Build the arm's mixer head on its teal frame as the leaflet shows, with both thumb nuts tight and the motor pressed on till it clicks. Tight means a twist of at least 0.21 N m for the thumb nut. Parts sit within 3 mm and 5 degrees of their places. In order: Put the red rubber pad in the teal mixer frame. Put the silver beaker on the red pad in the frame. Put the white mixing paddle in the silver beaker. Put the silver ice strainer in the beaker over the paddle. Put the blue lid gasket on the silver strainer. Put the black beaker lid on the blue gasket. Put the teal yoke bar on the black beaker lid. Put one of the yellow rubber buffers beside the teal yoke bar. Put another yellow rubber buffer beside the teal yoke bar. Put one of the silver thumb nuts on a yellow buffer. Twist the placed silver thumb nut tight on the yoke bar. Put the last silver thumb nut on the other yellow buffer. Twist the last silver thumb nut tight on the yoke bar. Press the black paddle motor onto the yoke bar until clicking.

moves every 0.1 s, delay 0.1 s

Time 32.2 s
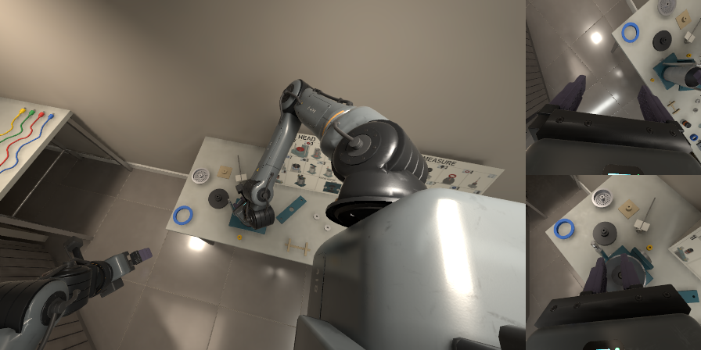C564 R477697321461580545572496569027e527608364 L408656261491596526588496547094e431560177

R497494525495505498500
R496493529495506498500
R495493539492508496500
R491492549489511495500
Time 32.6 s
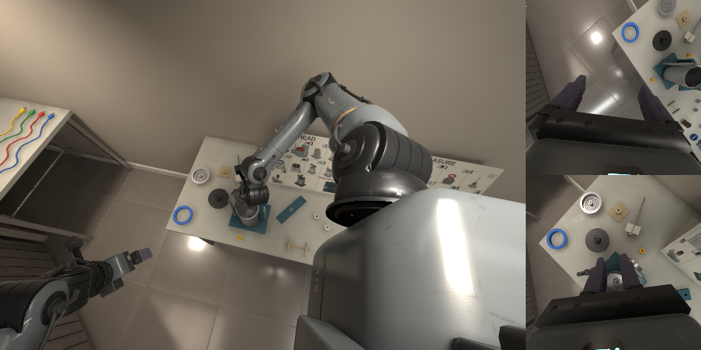C564 R476694333468586540578500563027e542605367 L408656261491596525588496547094e431560177

R491491552489512495500
R492491551489512495500
R492491550488512495500
R491491550488511495500
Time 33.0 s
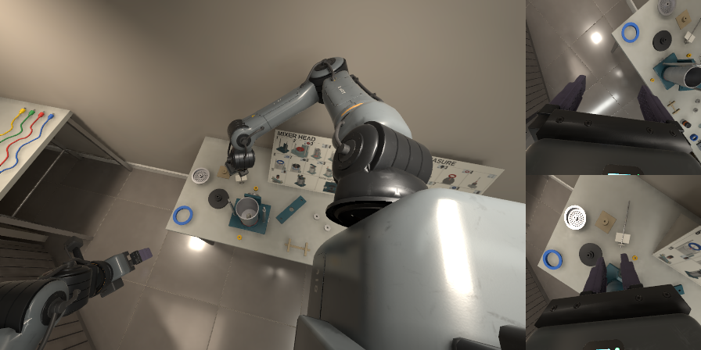C564 R472690356481594529588503548027e545596371 L408656261490596526588496547094e431560177

R491491550488511495500
R492492548489511495500
R492495543493508496500
R494498533496504498500
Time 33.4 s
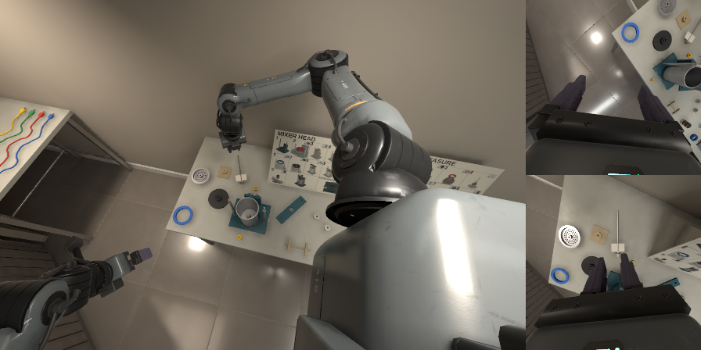C564 R468687378492599515595503532027e543592372 L408656261490596526588496547094e431560177

R497500518
hold
hold
hold
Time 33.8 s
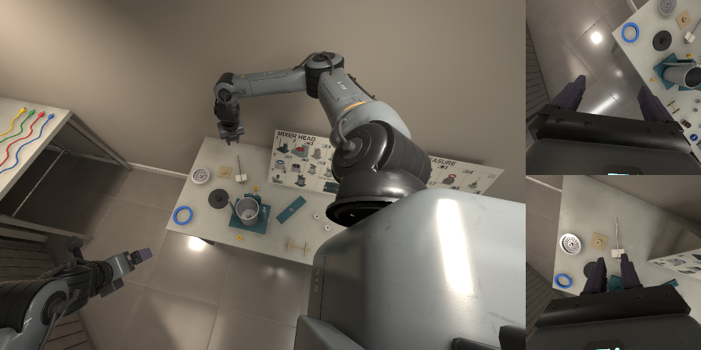C564 R467686385493599513595503530027e541593372 L408656261490596525588496547094e431560177

hold
R500504500e499501501 L500504500e500504500
R500510500e499507501 L500510500e500510500
R501516500e499515500 L500516500e500516500
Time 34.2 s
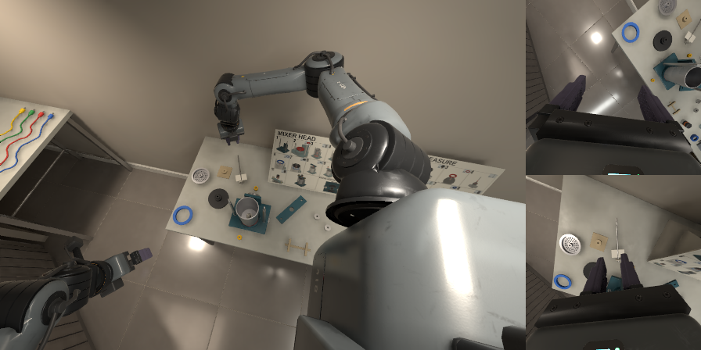C564 R467687380493599513595503530027e541592367 L407656256490596525588496547094e431559172

R501521500e499520499 L500521500e500520500
R500524499e498521499 L500524500e500522501
R500522499e499520500 L500522500e500520500
R500519501e500520500 L500519500e500519500
